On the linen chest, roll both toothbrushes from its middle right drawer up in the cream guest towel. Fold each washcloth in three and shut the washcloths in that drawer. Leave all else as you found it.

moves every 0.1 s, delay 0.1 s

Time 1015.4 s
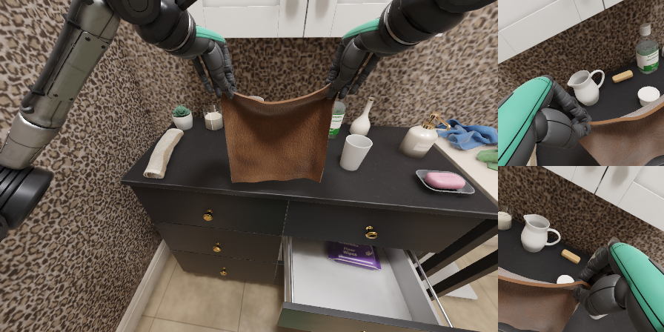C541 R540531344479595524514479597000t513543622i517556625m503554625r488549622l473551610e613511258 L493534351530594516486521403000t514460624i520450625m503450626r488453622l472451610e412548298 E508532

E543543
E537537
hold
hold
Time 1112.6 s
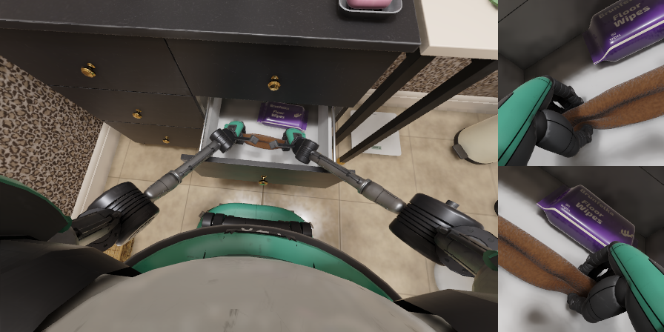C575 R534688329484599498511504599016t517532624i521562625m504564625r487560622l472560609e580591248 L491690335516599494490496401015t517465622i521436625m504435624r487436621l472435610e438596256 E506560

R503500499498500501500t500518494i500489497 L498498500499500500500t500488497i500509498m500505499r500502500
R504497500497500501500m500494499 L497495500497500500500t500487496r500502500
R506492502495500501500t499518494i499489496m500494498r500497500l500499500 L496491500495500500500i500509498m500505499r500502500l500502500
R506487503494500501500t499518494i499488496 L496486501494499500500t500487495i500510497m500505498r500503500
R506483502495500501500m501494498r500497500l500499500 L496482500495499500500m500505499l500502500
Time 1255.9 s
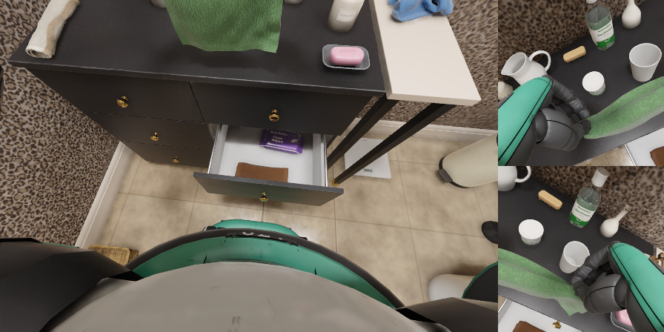C569 R506544364478597489511514598000t517551619i522556625m504556625r488553622l473554609e582511294 L461547370519597484489486402000t517457622i521441626m504442626r487449622l472447609e405544298 E506560

hold
hold
hold
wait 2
R503500494 L503500494
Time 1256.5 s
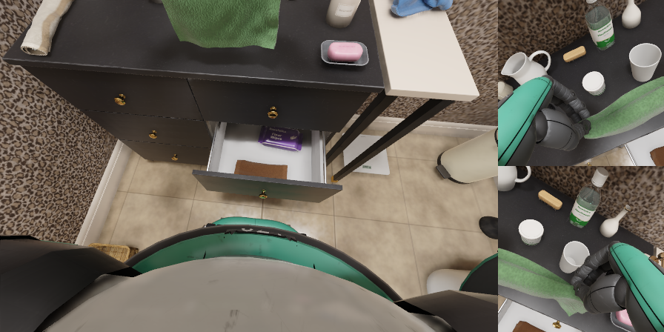C569 R505544365478597489511514598000t517551619i522556625m504556625r488553622l473554609e581511295 L460546370519597485490486401000t517457622i521441626m504442626r487449622l472447609e405544298 E506560

R506500487501500500500 L506500487501500500500
R511501479 L510500479502500500500
R514502473502500500500 L514501473
R517505468502500500500 L516504468502501500500
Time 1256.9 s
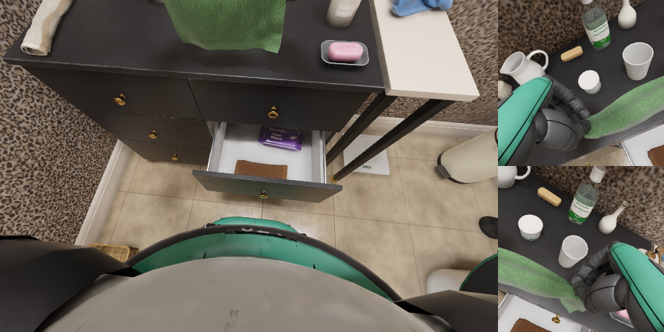C569 R509544359478597490511512599000t517551619i522556625m504556625r488553622l473554609e586512293 L463547364519597486490488401000t517457622i521441626m504442626r487449622l472447609e403545296 E506560

R518507466502500500500 L517506466502501500500
R518509468502500500500 L518508468502500499500
R518511471502500499500e526503482 L517509471502500499500
R517514474e524503482 L517512475502501500500
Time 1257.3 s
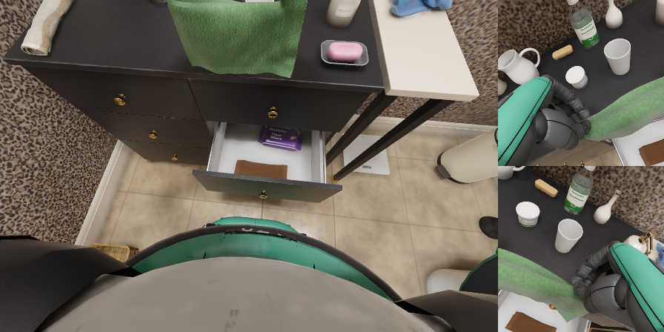C569 R516548346478597495511508599000t517551619i522556625m504556625r488553622l473554609e599514286 L470550350520597490489492401000t517457622i521441626m504442626r487449622l472447609e400549292 E506560

R517516477501499500500 L516515478
R517521478 L516522480501500500500
R517528479500500499500 L517528481
R516533481500500499500 L516533482501500500500
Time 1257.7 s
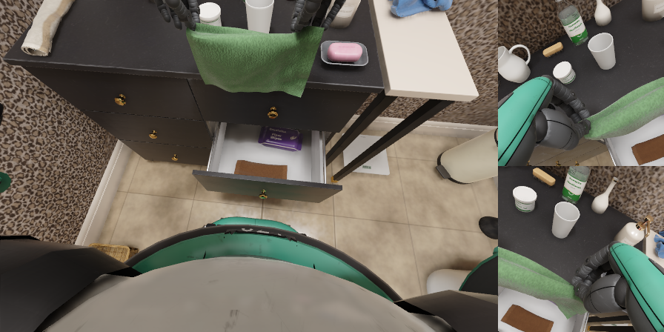C569 R523556336478598497511506599000t517551619i522556625m504556625r488553622l473554609e609517278 L477558341520598492489494401000t517457622i521441626m504442626r487449622l472447609e399553289 E506560

R514536483501500500500 L514536484501500500500
R513538486501500500500 L512538488
R511538490e510513488 L510538492501500500500
R508537494 L508537495
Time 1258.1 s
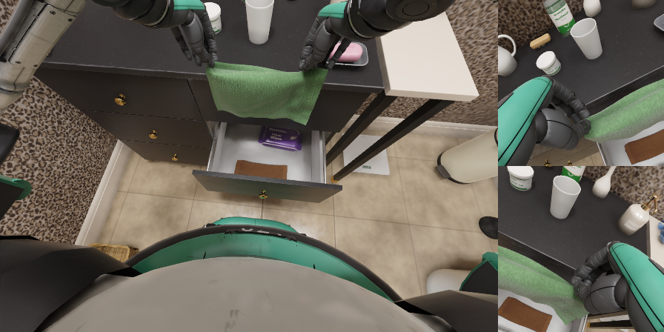C569 R529571330479598499511504599000t517551619i522556625m504556625r488553622l473554609e615524272 L483573335520598493489495401000t517457622i521441626m504442626r487449622l472447609e398559285 E506560

R506536497 L506536497
R505536498 L504535499
R505536498 L504536499499500500500e497508491
R505537498499500500500 L504536499
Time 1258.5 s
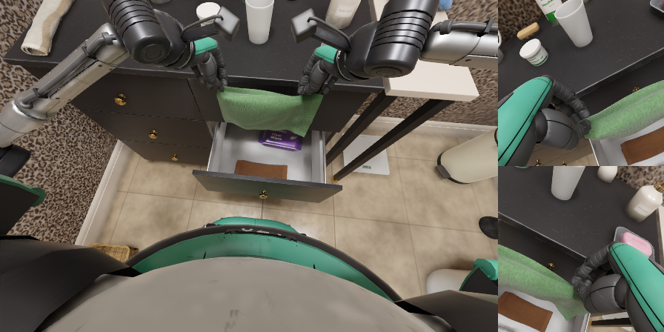C569 R531586329479598498511504599000t517551619i522556625m504556625r488553622l473554609e617530269 L485588334520598493489496401000t517457622i521441626m504442626r487449622l472447609e397564280 E506560

R505537498e500512499 L503537499
R504537499e498511500 L503537499
R504538499499500499500 L502538499499500500500
R503539498 L502538500
